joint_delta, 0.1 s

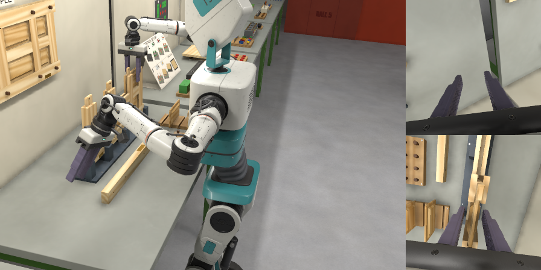R joints 119 43 -109 77 110 -97 122, 526 -296 265, 0 0 -100, 100 -1 0, 37. L joints 67 96 -53 126 74 -87 20, 402 485 214, 39 28 -88, 10 93 34, 47. Torso joints 396. Base. Camera -203 1496 939, 18 -88 -45, -97 -23 6

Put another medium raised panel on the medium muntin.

R529478522451512445484500 B500500500
